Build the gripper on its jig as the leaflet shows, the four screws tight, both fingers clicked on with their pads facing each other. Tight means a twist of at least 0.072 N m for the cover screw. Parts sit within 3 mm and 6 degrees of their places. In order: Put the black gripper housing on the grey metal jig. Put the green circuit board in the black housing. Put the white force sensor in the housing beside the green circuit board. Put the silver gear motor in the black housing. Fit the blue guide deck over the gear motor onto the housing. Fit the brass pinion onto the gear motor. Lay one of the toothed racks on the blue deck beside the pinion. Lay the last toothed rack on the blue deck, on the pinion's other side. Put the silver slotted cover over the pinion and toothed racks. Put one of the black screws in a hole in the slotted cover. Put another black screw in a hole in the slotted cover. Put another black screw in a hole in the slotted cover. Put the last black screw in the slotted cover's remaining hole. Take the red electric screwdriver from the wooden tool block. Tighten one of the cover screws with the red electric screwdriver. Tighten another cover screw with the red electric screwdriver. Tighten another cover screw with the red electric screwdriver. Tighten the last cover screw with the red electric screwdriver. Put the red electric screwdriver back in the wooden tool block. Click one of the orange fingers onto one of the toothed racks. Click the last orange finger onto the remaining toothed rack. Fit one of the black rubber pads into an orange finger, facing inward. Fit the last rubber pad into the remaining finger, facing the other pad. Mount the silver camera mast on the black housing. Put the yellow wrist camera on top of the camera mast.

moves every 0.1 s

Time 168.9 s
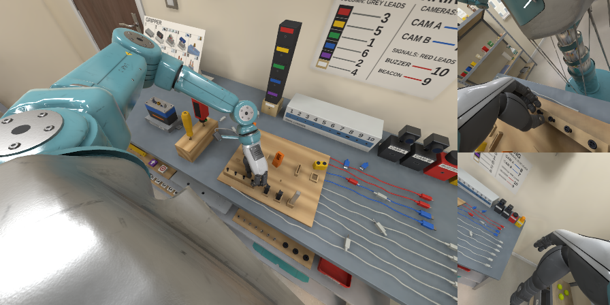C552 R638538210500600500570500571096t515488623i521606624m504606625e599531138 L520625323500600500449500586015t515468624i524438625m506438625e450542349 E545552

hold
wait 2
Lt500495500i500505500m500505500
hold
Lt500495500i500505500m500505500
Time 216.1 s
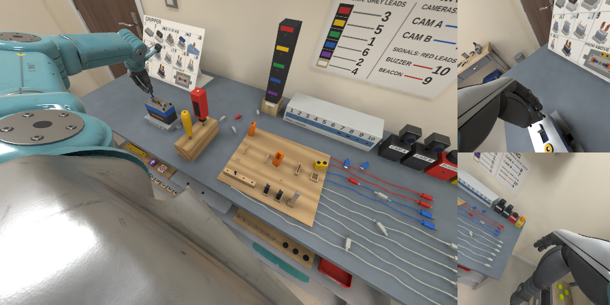C552 R637537210500600500570500571096t515488623i521606624m504606625e599531138 L415604418521598508584486448002t515461624i524446625m507443625e409536332 E545552

L499503500
L499502500
L500501500
hold
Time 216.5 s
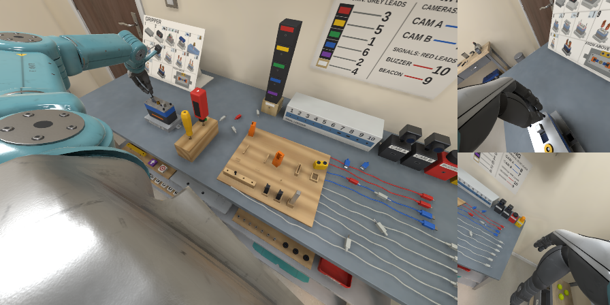C552 R637537210500600500570500571096t515488623i521606624m504606625e599531138 L415605418521598508584486448002t515461624i524446625m507443625e409536332 E545552

hold
L503501500500500506500
L506502501499499511500
L508503501498500512500
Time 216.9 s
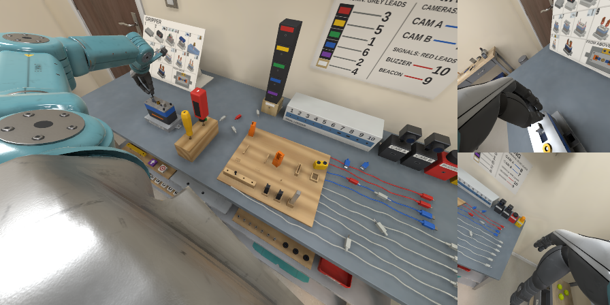C552 R637537210500600500570500571096t515488623i521606624m504606625e599531138 L416606418511599507586494449002t515461624i524446625m507443625e411537333 E545552

L506504501499500510500
L503506500
L501507500
L500508500
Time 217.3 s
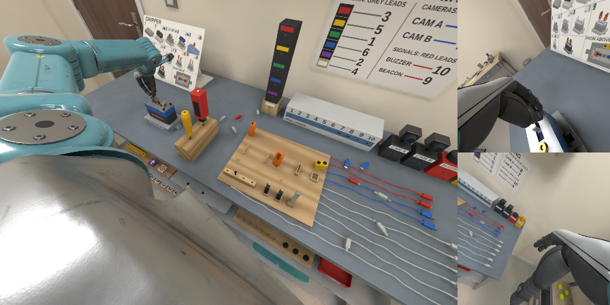C552 R637537210500600500570500571096t515488623i521606624m504606625e599531138 L417608418504600506586500449002t515461624i524446625m507443625e414539335 E545552

L500508500
hold
hold
L500500500
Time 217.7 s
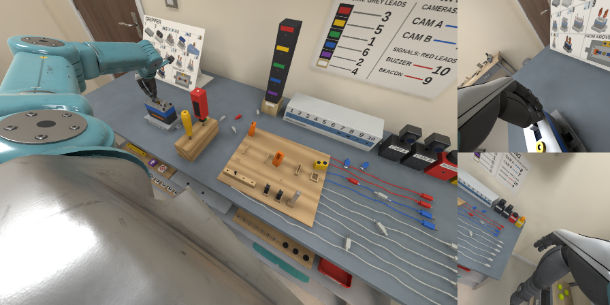C552 R637537210500600500570500571096t515488623i521606624m504606625e599531138 L417610418504600506586499449002t515461624i524446625m507443625e414539335 E545552

hold
Lt500499500
Lt500499500
Lt500501500i500499500m500499500
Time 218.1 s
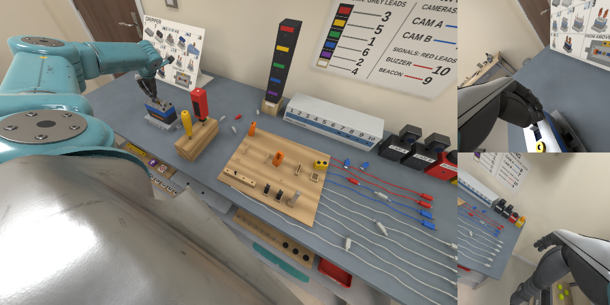C552 R637537210500600500570500571096t515488623i521606624m504606625e599531138 L417610418504600506586499449002t515462624i524446625m507443625e414539335 E545552

Lt500501500i500498500m500498500
Lt500502500i500497500m500497500
Lt500503500i500497500m500497500
Lt500504500i500495500m500497500
